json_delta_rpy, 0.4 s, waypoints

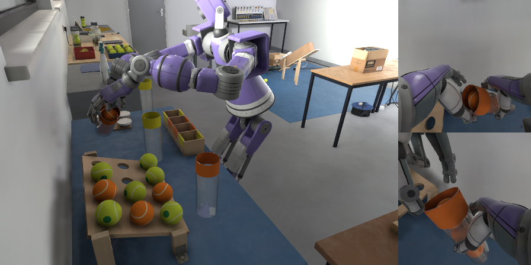R 644 102 187, -2 16 -99, 99 16 0, 68, tips 14 4 124, 23 87 125, 6 87 125, -10 43 56. L 627 185 270, 10 -46 -88, -98 -21 0, 78, tips 15 0 124, 24 -92 126, 7 -93 126, -10 -42 60. Base. Camera 699 1194 668, -35 -81 -46, -92 39 0

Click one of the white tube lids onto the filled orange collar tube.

{"right": {"position": {"x": -1.2, "y": -15.0, "z": 4.4}, "rotation": {"roll": 0.0, "pitch": 0.0, "yaw": -0.4}, "grip": 0.55, "thumb": {"thumb_x": 2.4, "thumb_y": 32.9, "thumb_z": -3.9}, "index": {"index_x": -1.1, "index_y": -16.2, "index_z": -1.0}, "middle": {"middle_x": -0.3, "middle_y": -14.9, "middle_z": -2.7}, "ring": {"ring_x": 0.0, "ring_y": 0.0, "ring_z": -0.1}}, "left": {"position": {"x": -2.7, "y": 6.7, "z": 9.0}, "rotation": {"roll": 0.0, "pitch": 0.0, "yaw": -0.5}, "thumb": {"thumb_x": 0.0, "thumb_y": -1.0, "thumb_z": 0.0}, "index": {"index_x": 0.0, "index_y": -1.1, "index_z": -0.1}, "middle": {"middle_x": 0.0, "middle_y": -0.3, "middle_z": -0.1}, "ring": {"ring_x": 0.0, "ring_y": 1.0, "ring_z": 5.0}}}
